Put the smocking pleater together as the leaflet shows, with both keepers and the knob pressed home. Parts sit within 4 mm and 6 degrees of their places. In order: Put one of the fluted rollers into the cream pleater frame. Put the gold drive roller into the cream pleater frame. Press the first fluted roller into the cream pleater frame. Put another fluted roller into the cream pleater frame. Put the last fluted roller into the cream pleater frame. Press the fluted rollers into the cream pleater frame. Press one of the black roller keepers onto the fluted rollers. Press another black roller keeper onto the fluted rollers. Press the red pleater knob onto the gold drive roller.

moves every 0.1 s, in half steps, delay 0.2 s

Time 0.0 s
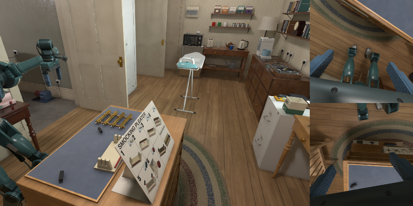C527 R309598431499600499502501600110e296577365 L348598502500600500498500400110e317572565

hold
L500500500500478500500e490480504
L500500500500444500500e474450505
L500498500500424500500e466438504
L500498500500418500500
L500500500500418500500e487474501
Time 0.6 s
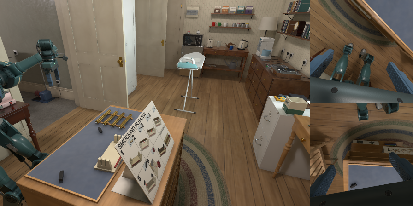C527 R309598431499600499502501600110e296578365 L348598502500600501533501405110e312563565

L501502501500418500500
L500500500500416500500
L500500500500418500500
L500500500499440499500
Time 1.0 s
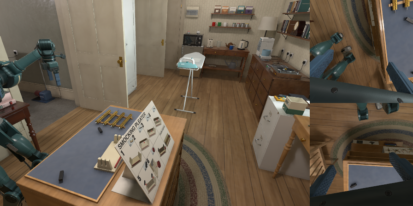C527 R309598431499600499502501600110e296577365 L348598502500600501577501436110e311559565

L500500500499472499500
L500500500500494500500
hold
hold
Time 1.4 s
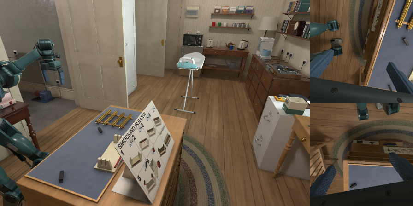C527 R309598431499600499502501600110e296577365 L348598502500600500595500468110e309557565

B501502499
B505506495
B511511490
B517517485
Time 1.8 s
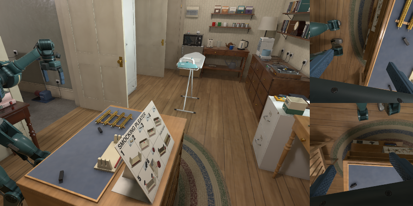C527 R309598431499600499503501600110e296577366 L348598503500600500594500467110e311558566

B521522480
B525526476
B529529473
B531532471
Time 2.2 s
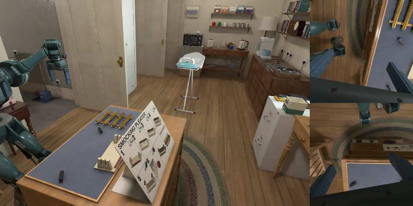C527 R316598436499600500508501600110e299577371 L359598505500600500592500461110e325558570

B533534470
B534534469
B534534468
B533534469
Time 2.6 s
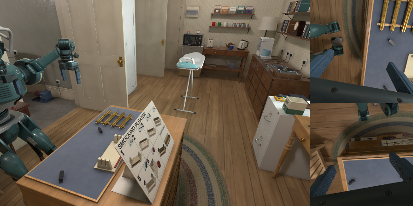C527 R326598443499600499518501598110e303577380 L376598508500600500588500453110e348558575

B531532471
B528529474
B525525477
B521521481
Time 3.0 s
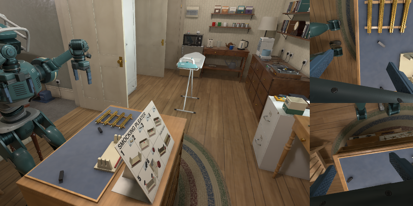C527 R337598449499600500526501596110e308577388 L392599509500600500584500445110e370558579

B516516485
B510511490
B505506495
L497498500
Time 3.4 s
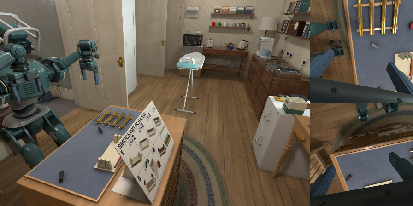C527 R343598451499600500531501595110e312577392 L401599508500600500581500441110e382558580

B500502500
B500504500
B500507500
B500510500
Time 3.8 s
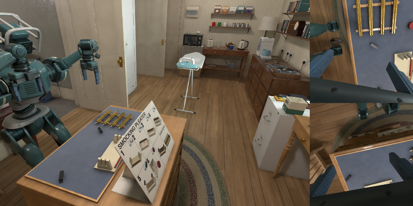C527 R343598452499600500531501595110e312577393 L401598509500600500581500441110e383558580

B500512499
B500514499
B500516500
B500518500
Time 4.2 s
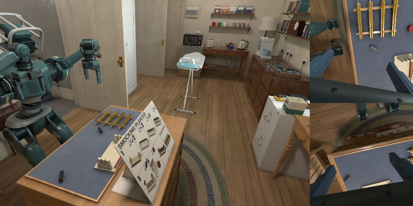C527 R345598457499600500531501595110e313577398 L403598514500600500581500441110e384558585

B500520500
B500522500
B500524500
B500525500
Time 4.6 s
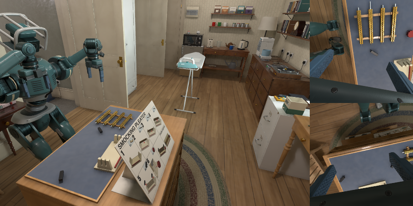C527 R347598465499600500531501595110e316577406 L405598522500600500581500441110e387558593

B500527499
B500529499
B500530500
B500531500
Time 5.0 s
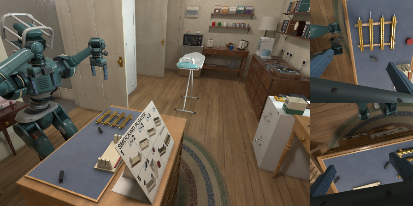C527 R351598476499600500531501595110e319577417 L409598533500600500581500441110e391558604

B500533500
B500535500
B500536500
B500537499
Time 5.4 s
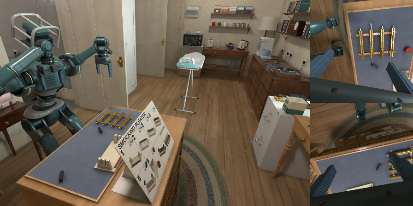C527 R355598490499600500531501595110e324577431 L413598547500600500581500441110e395558618

B500537499
B500538499
B500538500
B500539500
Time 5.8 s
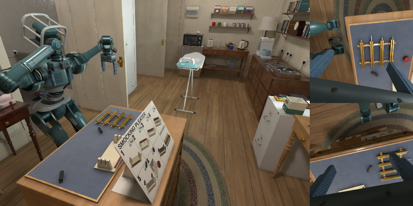C527 R360598505499600500532501595110e329577447 L418598562500600500581500441110e401558634

B500540500
B500540499
B500540499
B500540500
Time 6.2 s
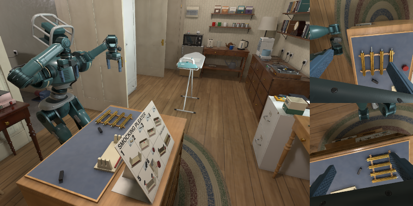C527 R366598522499600500532501595110e334577463 L424598579500600500581500441110e406558650

B500540500
B500540500
B500539499
B500538499
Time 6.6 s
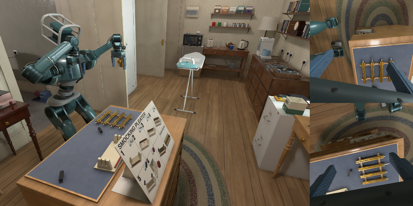C527 R371598539499600500532501595110e339577480 L429598595500600500581500441110e412558667

B500538499
B500538500
B500537500
B500535500
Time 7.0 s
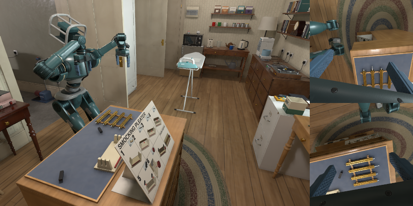C527 R376598555499600500532501595110e344577496 L435598611500600500580500441110e417558682

B500534500
B500533500
B500532499
B500530499
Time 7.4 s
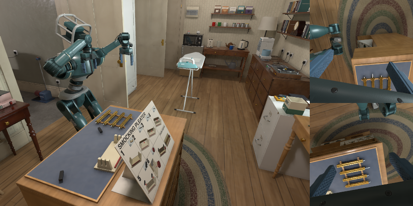C527 R381598569499600500532501595110e349577510 L439598625500600500580500441110e422558697

B500529500
B500527500
B500525500
B500523500
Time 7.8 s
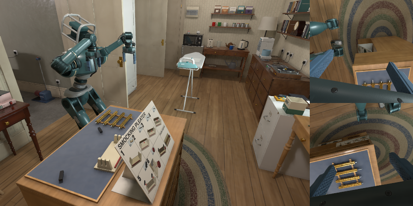C527 R385598581499600500532501595110e353577522 L444598638500600500580500440110e426558709

B500521500
B500520499
B500518499
B500516500
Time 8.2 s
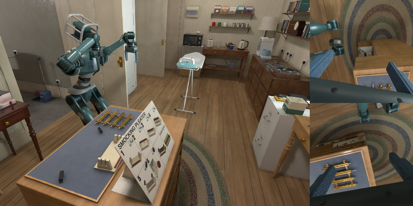C527 R388598590499600500532501595110e356577531 L447598646500600500580500440110e429558718

B500513500
B500511500
B500509500
B500506500
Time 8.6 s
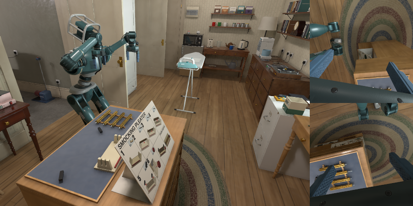C527 R390598595499600500532501595110e357577536 L448598652500600500580500440110e431558722

B500504500
hold
B503503500
B509509500
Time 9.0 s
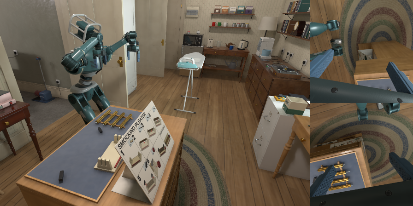C527 R391598598499600500532501595110e358577539 L449598654500600500580500440110e432558725

B517517500
B523524500
B528528501
B530531501
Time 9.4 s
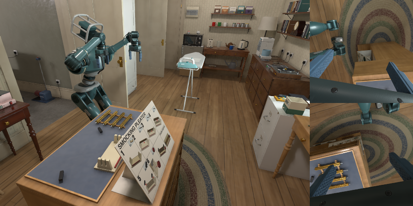C527 R399598602499600500532501595110e367577543 L457598658500600500580500440110e440557729

B531532501
B530530500
B526526500
B520520500
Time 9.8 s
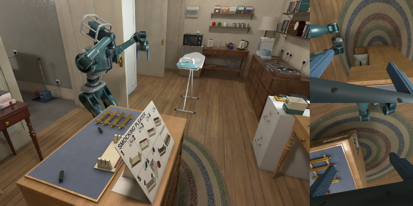C527 R416598611499600500532501595110e384577552 L475598667500600500580500440110e457558738

B513514500
hold
hold
hold
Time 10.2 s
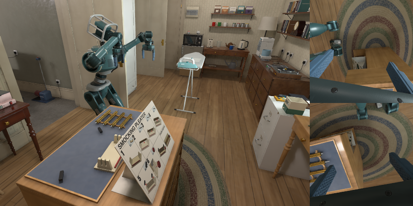C527 R424598615499600500532501595110e392577556 L483599671500600500580500440110e464558742

hold
hold
hold
hold
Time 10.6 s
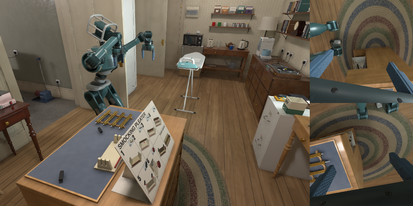C527 R424598614499600500532501595110e391577556 L482598671500600500580500440110e464558742

hold
B503500500
B507500500
B514500500
B520500500
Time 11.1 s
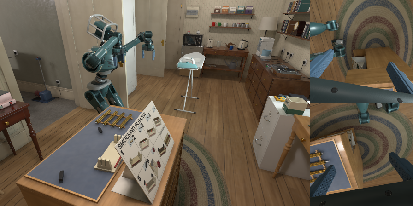C527 R425598614499600500532501595110e393577555 L483598671500600500580500440110e466558742

B526500500
B531501499
B536501499
B541501500
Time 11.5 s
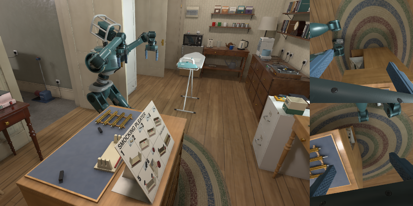C527 R435598611499600500532501595110e403577552 L493598667500600500580500440110e476558738

B547500500
B551500499
B555501499
B558501500
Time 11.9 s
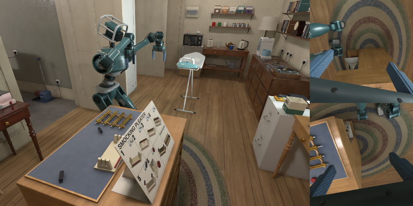C527 R454598604499600500532501595110e422577546 L512598661500600500580500440110e495558732

B562501500
B565501499
B568501499
B570501499
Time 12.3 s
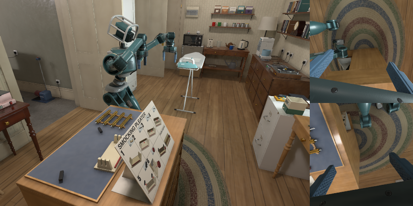C527 R479598596499600500532501595110e447577537 L538598652500600500580500440110e521558724

B571501499
B572501499
B573501500
B573501500
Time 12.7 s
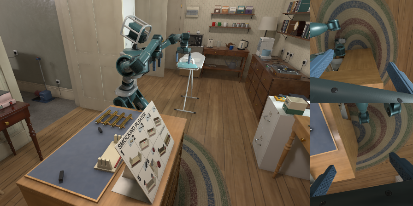C527 R509598586499600500533501595110e477577528 L568598642500600500580500440110e551558714

B572501499
B572501499
B570501499
B569501499
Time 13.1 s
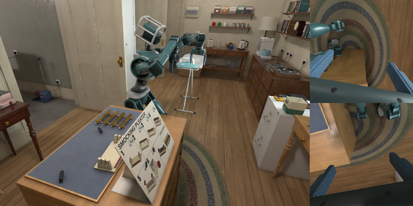C527 R539598576499600500533501594110e507577518 L598598632500600500580500440110e581558704

B566501499
B564501500
B560501500
B557501499
